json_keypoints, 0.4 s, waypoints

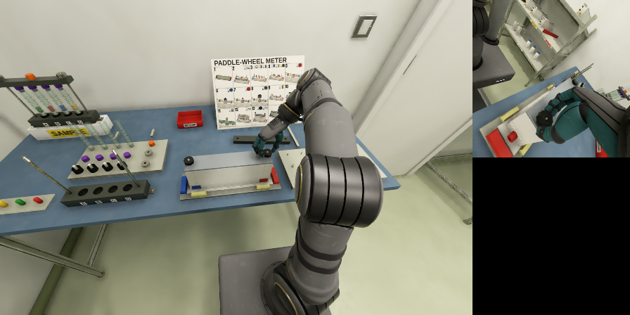R 392 6 141, 1 0 -100, -22 98 0, 28, tips 13 19 104, 20 59 106, 5 60 105. Base. Head -7 47. Camera 19 149 529, 68 -8 -73, -12 -99 0
{"arm": {"points": [391.6, 6.2, 261.0, 397.8, -17.1, 141.0, 387.1, 29.9, 141.0], "thumb": [12.9, 18.7, 104.4], "index": [19.8, 58.9, 105.5], "middle": [5.5, 60.2, 104.8]}, "base": [0.0, 0.0, 0.000], "head": [-0.119, 0.822]}

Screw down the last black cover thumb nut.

{"arm": {"points": [392.3, 7.2, 259.7, 383.2, -14.1, 139.7, 400.8, 28.1, 139.6], "thumb": [12.8, 17.5, 104.4], "index": [19.8, 57.0, 105.5], "middle": [5.5, 53.9, 105.3]}, "base": [0.0, -0.1, 0.000], "head": [-0.109, 0.823]}
